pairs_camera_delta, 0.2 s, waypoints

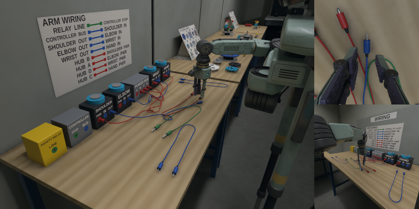R 231 -62 1166, 0 89 46, 53 39 -75, 30. Base. Camera 547, 0 -89 -46

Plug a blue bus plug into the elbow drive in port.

position x=+0 y=+11 z=+6 rotation rx=+0.0 ry=+0.0 rz=-0.1 | base forward=+0 left=+0 turn_left=+0.0
